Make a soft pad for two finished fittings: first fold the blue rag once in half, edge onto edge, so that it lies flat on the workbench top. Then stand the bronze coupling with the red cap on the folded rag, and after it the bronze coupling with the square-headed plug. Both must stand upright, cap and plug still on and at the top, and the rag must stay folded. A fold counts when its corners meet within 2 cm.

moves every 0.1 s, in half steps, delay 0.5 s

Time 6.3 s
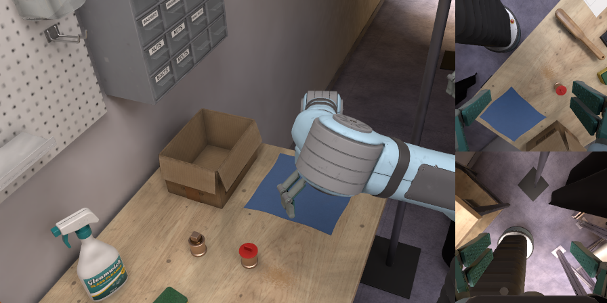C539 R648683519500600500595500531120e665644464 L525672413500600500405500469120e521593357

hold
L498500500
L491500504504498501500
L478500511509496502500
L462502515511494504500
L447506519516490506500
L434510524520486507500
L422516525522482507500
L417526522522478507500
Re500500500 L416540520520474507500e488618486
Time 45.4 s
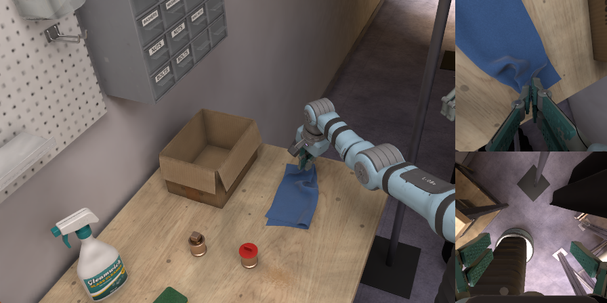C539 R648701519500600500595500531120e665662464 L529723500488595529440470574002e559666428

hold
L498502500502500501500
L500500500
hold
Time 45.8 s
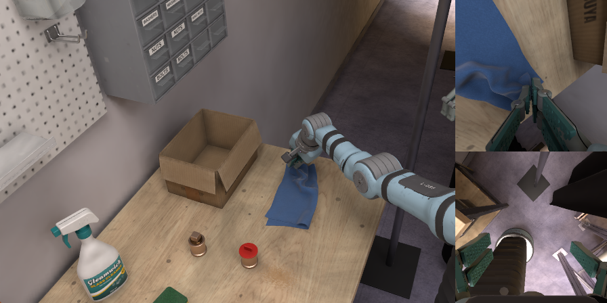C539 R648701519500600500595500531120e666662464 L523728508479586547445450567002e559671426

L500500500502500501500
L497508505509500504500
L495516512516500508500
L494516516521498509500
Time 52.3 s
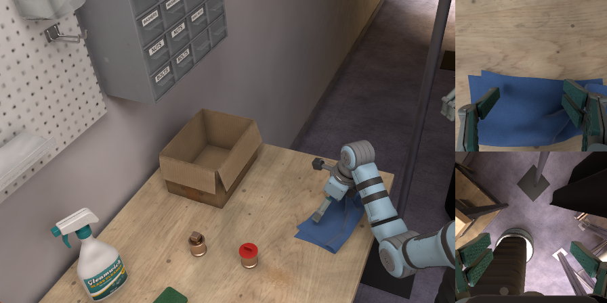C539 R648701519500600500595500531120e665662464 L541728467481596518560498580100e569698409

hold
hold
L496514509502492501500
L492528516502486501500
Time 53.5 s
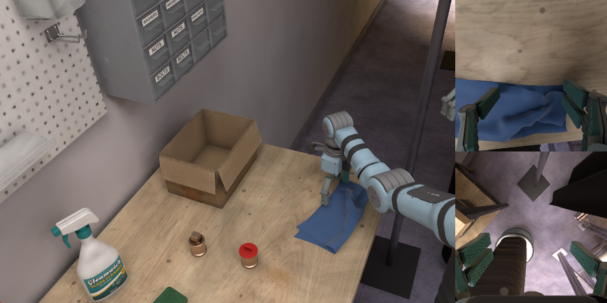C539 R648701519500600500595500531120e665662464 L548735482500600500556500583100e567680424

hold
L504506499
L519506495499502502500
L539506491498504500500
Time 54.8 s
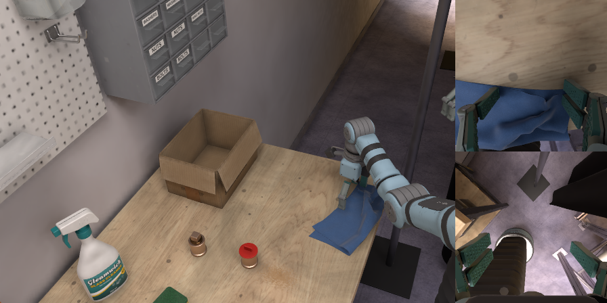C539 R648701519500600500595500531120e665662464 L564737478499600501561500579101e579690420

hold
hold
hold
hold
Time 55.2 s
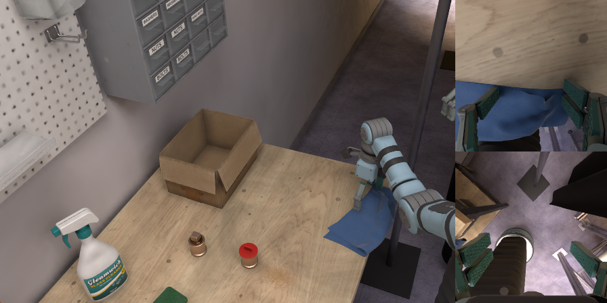C539 R648701519500600500595500531120e665662464 L571737477499600501563500578101e584692419

hold
L514506488500492500500
L526506479500484500500
L522506482500488500500
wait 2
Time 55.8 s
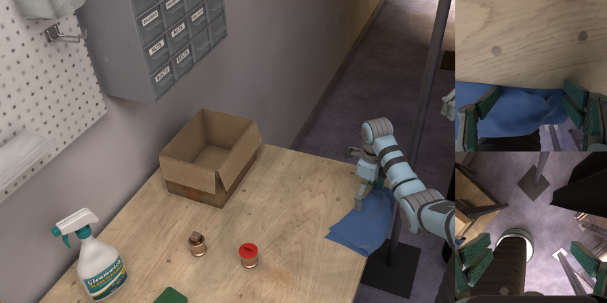C539 R648701519500600500595500531120e665662464 L571737477499600500563500578101e584692419

hold
hold
hold
hold
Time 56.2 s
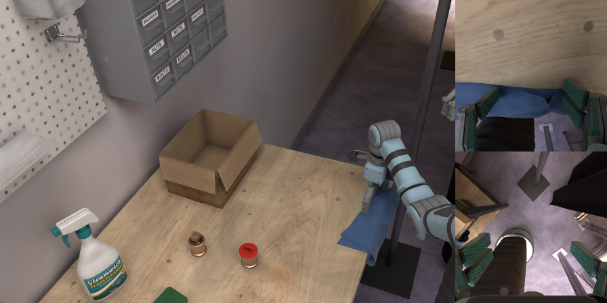C539 R648701518500600500595500531120e665662464 L575737474499600501557500582101e588695416

hold
hold
hold
hold
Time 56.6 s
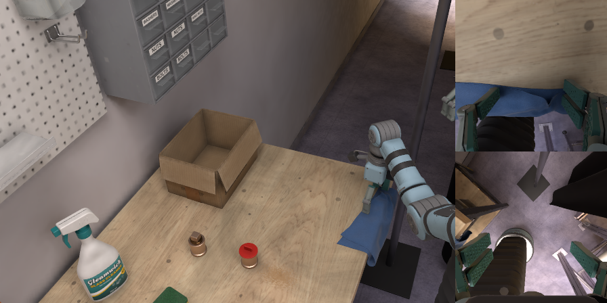C539 R648701519500600500595500531120e665662464 L575737474499600501557500582101e588694417

hold
hold
hold
hold
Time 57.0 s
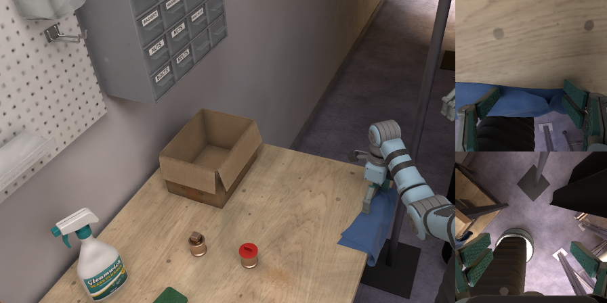C539 R648701519500600500595500531120e665662464 L575737474499600501557500582101e588694417

hold
L484506504
L467506508
L451506512500502500500
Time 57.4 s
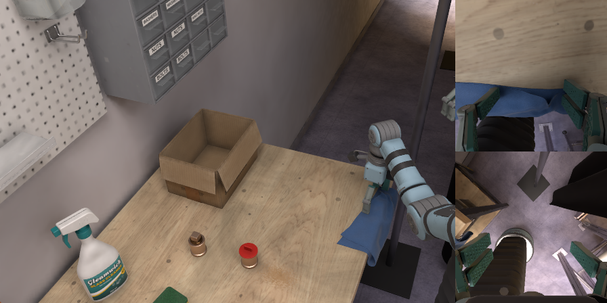C539 R648701519500600500595500531120e665662464 L575737474499600501557500582101e588694417

L444506515500504500500
L440506516500504500500
L438506517500504502500
L438506517500504502500
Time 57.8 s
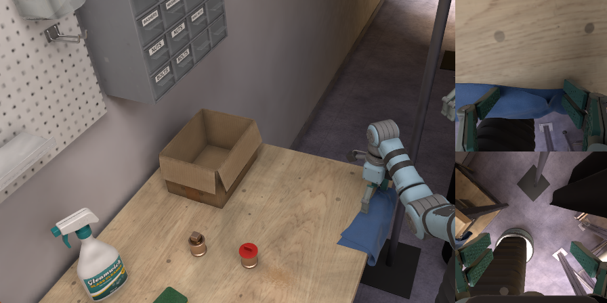C539 R648701518500600500595500531120e666662464 L572737475499600501557500582101e585694417

L438506517500504502500
L438506517500504502500
L442504516500504502500
L446504513
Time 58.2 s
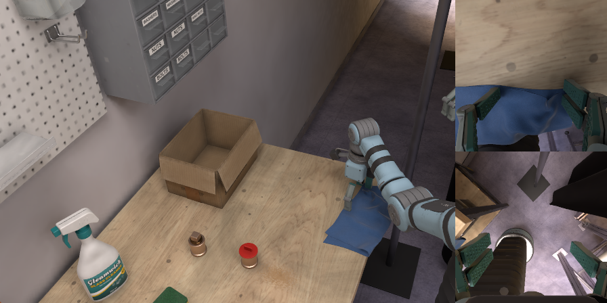C539 R648701518500600500595500531120e666662464 L560737478500600500559500580101e575689421

L457506510500502502500
L475506506
L488504503
hold
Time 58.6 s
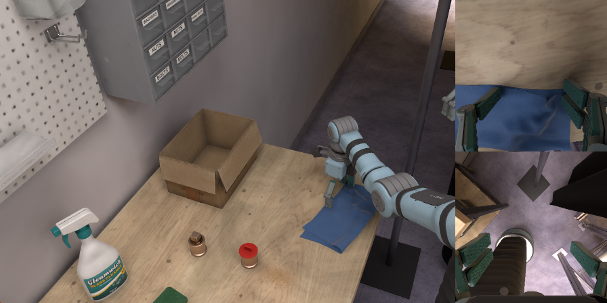C539 R648701518500600500595500531120e666662464 L548737481500600500562500578100e567680425

hold
L498506500
hold
L498504500
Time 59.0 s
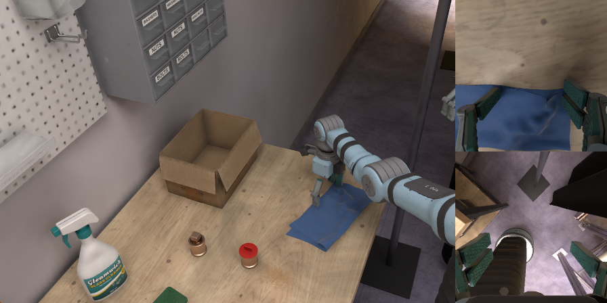C539 R648701518500600500595500531120e665662464 L543737483500600500563500578100e563673427

L498494500
L495480495500498502500
L476464475505490503500
L455454451509482504490
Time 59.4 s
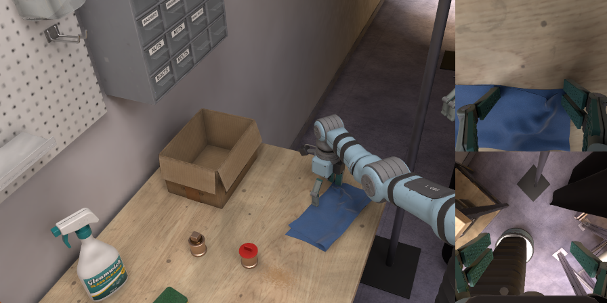C539 R648701518500600500595500531120e665662464 L543737483500600500563500578100e563673427

L441462432510480506500
L432478424505482505470
L428490421503484503500
L430496424503484503470
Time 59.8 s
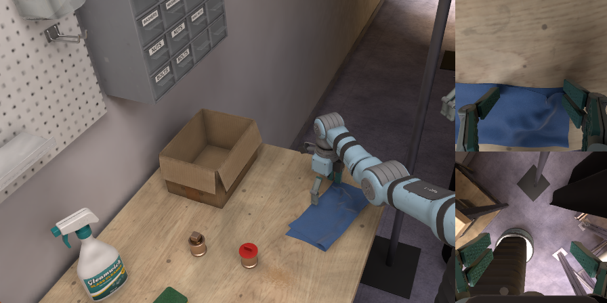C539 R648701519500600500595500531120e666662464 L540732481498600502560499580100e563679424

L436502431503484503500
L449506442502486501500
L471504466500492502500
hold
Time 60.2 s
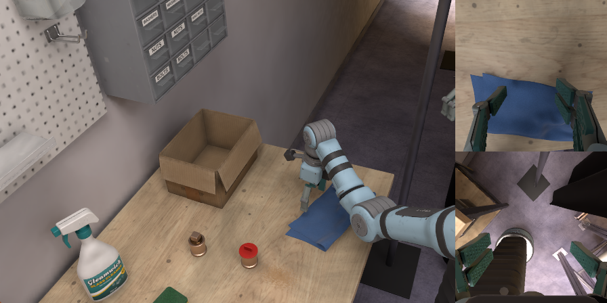C539 R648701518500600500595500531120e666662464 L527726466494599510549495587070e553690409

L498500499
hold
L500500500498502499486
L502508500495514497500
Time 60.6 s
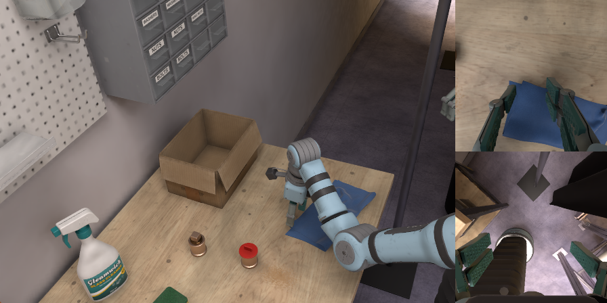C539 R648701519500600500595500531120e666662464 L516727454491599512541493591050e544693397

L502516501491526496500
L502518501489530496500
L502516501487532497500
L502514501487532497500
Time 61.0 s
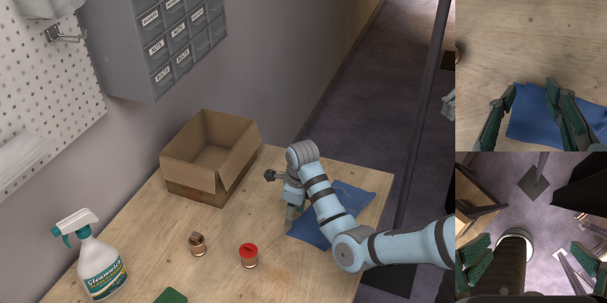C539 R648701519500600500595500531120e666662464 L516727454491599511542494591050e544693397

L502512501489532496500
L502512500493524498500
L501514498496514499500
L500510498498506500500
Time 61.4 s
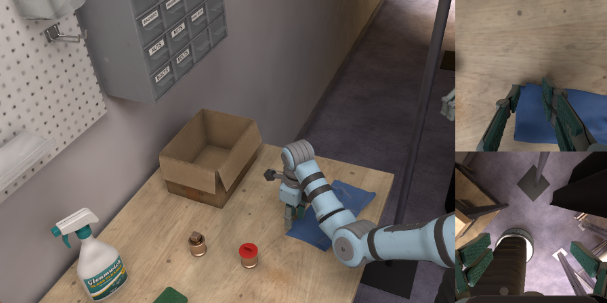C539 R648701519500600500595500531120e665662464 L516731455496600504560499580036e545691401

hold
hold
hold
L503502503500500500490
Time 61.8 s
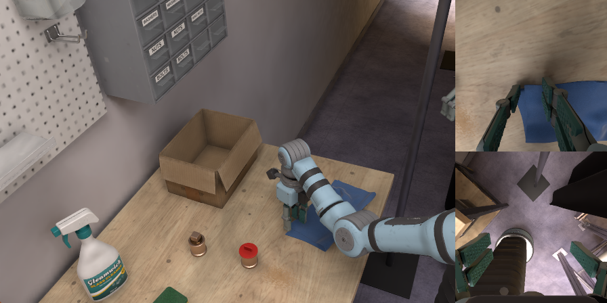C539 R648701519500600500595500531120e665662464 L517734455498600498573503568036e546689404

L508502506500500500480
L510502508
L508500508500500500490
L509500510500500500492
L511500510500500500494
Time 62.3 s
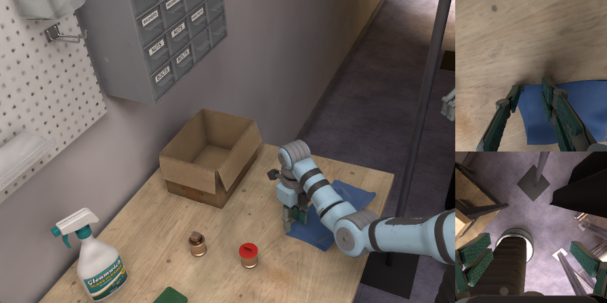C539 R648701519500600500595500531120e665662464 L517734455498600498574503567036e546689405

hold
L502500501500500500495
hold
hold
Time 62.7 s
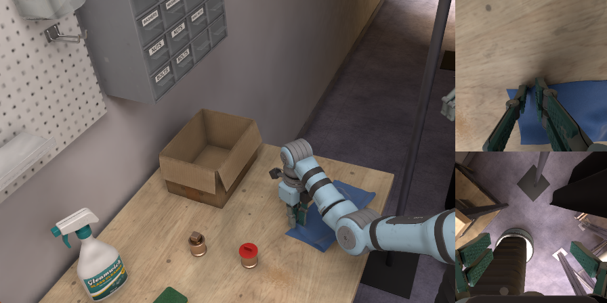C539 R648701519500600500595500531120e665662464 L519734456498600498574503567010e548689406

L497490497
L494484493
L490484486
L487490479
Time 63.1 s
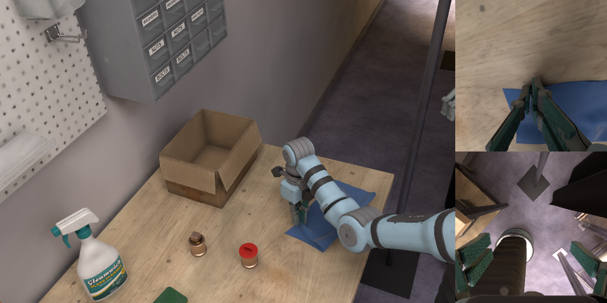C539 R648701519500600500595500531120e665662464 L520734457498600498574503567002e548689407

L484500477
L486508477
L492506485
hold
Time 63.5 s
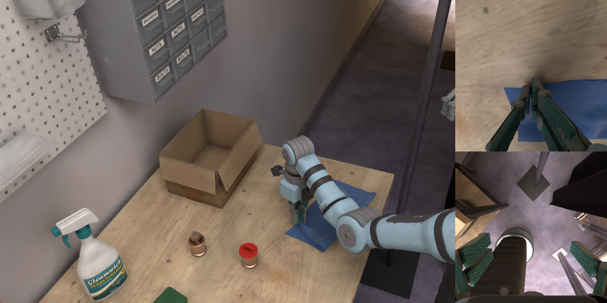C539 R648701519500600500595500531120e665662464 L519732457498600498574503567002e547689406

L500500500
hold
L500500500500500502516
L495498495
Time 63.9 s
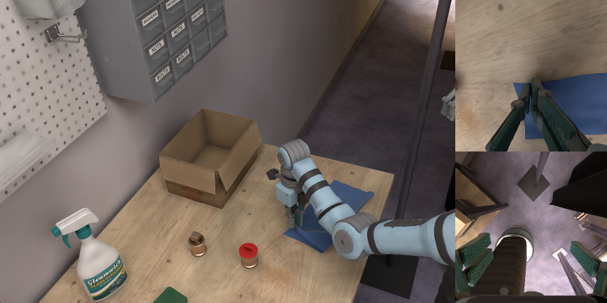C539 R648701519500600500595500531120e665662464 L516732452498600498574503567002e544690402

L489498490500500500540
L487496487
L487494487
L489482490505500503500
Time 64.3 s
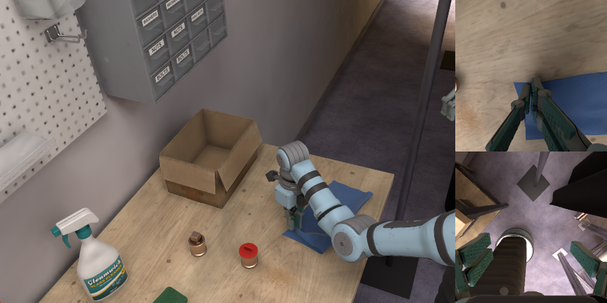C539 R648701519500600500595500531120e665662464 L516732452498600498574503567002e545690402

L495474495508500506500
L500482498505500505500
hold
L500498500
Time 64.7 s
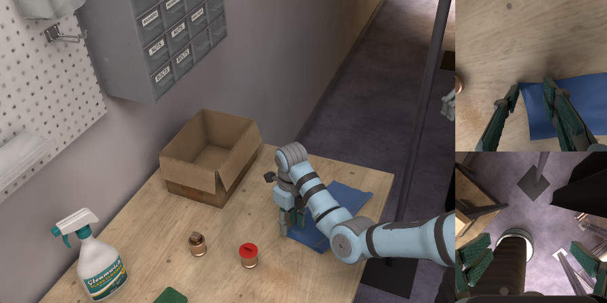C539 R648701519500600500595500531120e665662464 L513732450498600498574503567044e542690400

hold
L498498499500498502506
L491490488509492510500
L486482477519488518510
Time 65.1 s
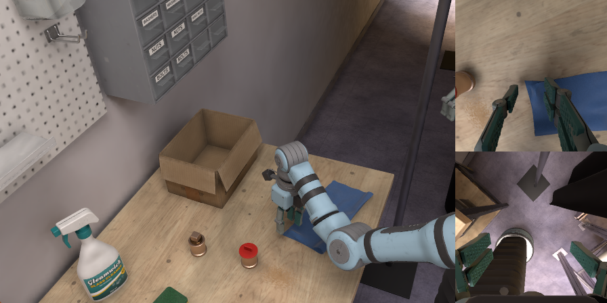C539 R648701519500600500595500531120e666662464 L512728449495600502574503567044e541691397

L490480465522488524500
L496482458519490528508
L503488452517490529500
L506494449515492529508
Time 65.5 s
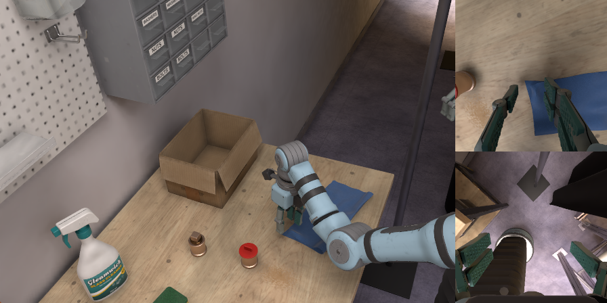C539 R648701519500600500595500531120e665662464 L512727448493600503573503568049e541692395

L504498450515492529500
L499500453515490527507
L492500457517490527500
L486500460519490528500
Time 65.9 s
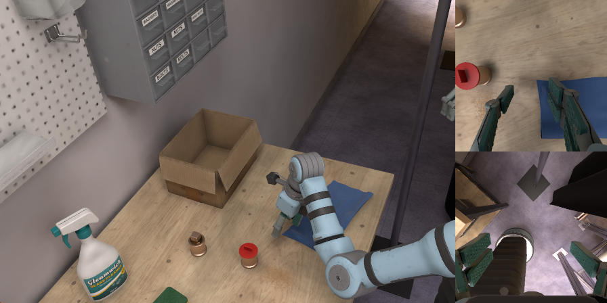C539 R648701519500600500595500531120e666662464 L510723441473595517566506575063e538697377

L480500468521490526500
L473500474523490525500
R500500500 L466502479523494527500
L461506485525498527500
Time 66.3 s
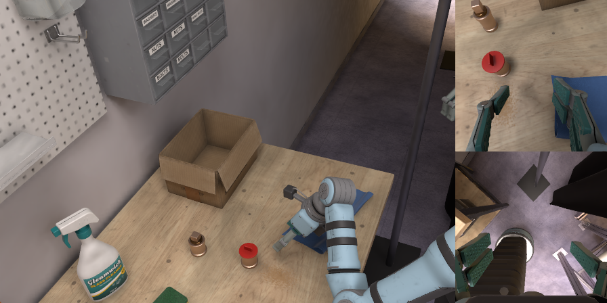C539 R648701519500600500595500531120e666662464 L511722430451583526559510580077e539699358

L458512487524504525500
L458518489524508521500
L476514493513506513500
L493506498
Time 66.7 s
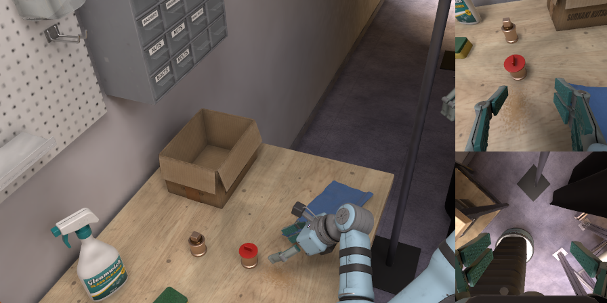C539 R648701519500600500595500531120e666662464 L505722424434567535551506586077e540696344

hold
L500498500500500500500
hold
L500500500
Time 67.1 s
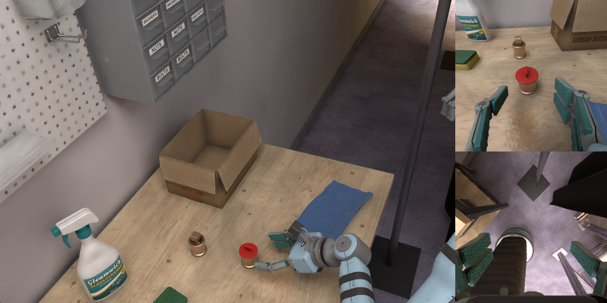C539 R648701519500600500595500531120e665662464 L497725421426548547553500585077e540692335

L496502501
L478514511
L460524522
L459524524
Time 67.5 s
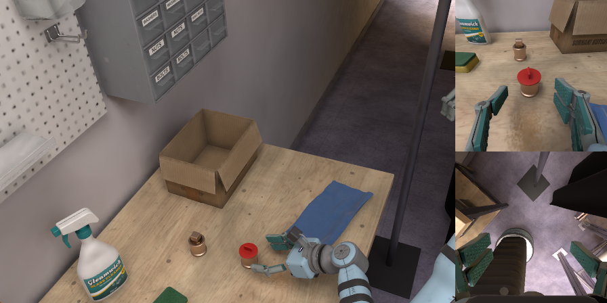C539 R648701519500600500595500531120e665662464 L497725421426547547554500584077e540691334

L466518521
L471512517502500500500
L478506511
L489502505
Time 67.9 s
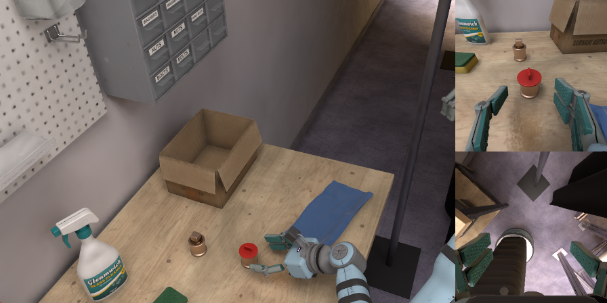C539 R648701518500600500595500531120e665662464 L493727423425547547553500584077e540694338

hold
L500500500
L500500500500500500460
L500500500500500500460
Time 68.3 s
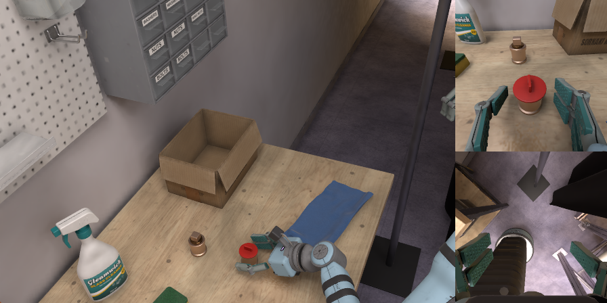C539 R648701519500600500595500531120e665662464 L486731428425547547553500585077e540696342

L500500500500500500460
L500500500500500500469
hold
hold
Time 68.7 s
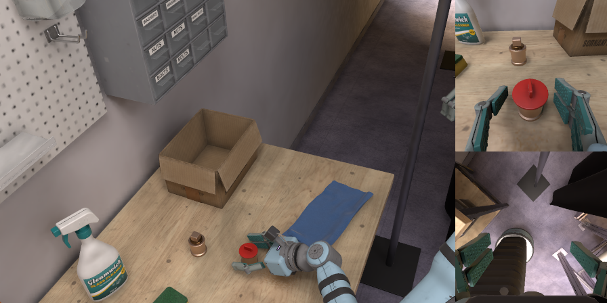C539 R648701519500600500595500531120e665662464 L485731428426547547553499585075e540696343

hold
hold
hold
hold
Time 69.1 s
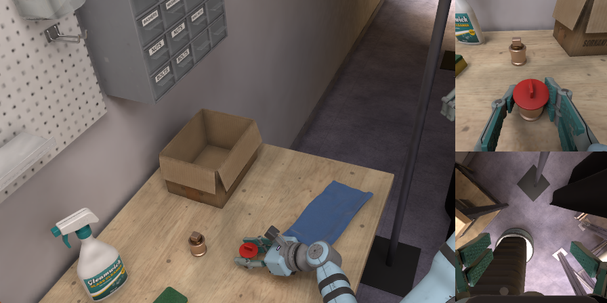C539 R648701519500600500595500531120e665662464 L485731428426547547553500585045e540696343

L512480505500504500500
L528460514500510500500
L548454530500512500500
L565456546500514502500
L577464556500512502500
L580476561500512500500
L581482563502512500500
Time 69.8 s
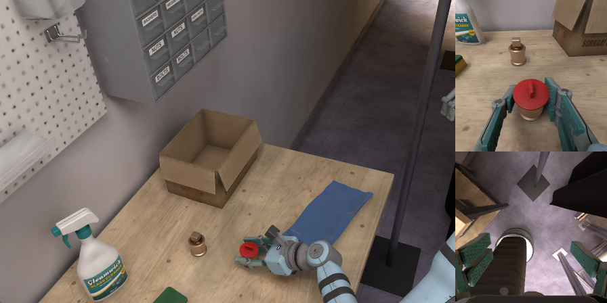C539 R648701519500600500595500531120e665662464 L486729429427547549555500583045e538694342

L581488563502512500500
L581494563502512500500
L581498563502512500500
L583502562500512500500
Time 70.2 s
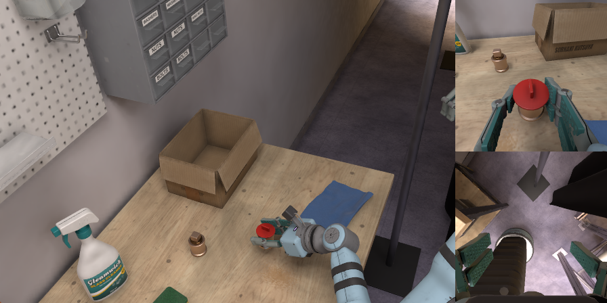C539 R648701519500600500595500531120e665662464 L501721438431547554562500579045e548704349

L583506562500512500500
L578510561502512500500
L576516560502512500500
L568520552502512500500
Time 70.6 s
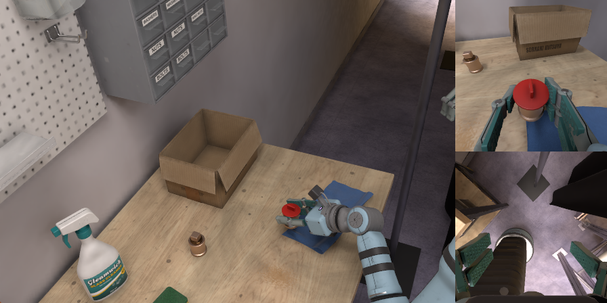C539 R648701519500600500595500531120e665662464 L518719452435547560568500574045e569714364

L550518537502512500500
L527510516
L507504504
L500500500
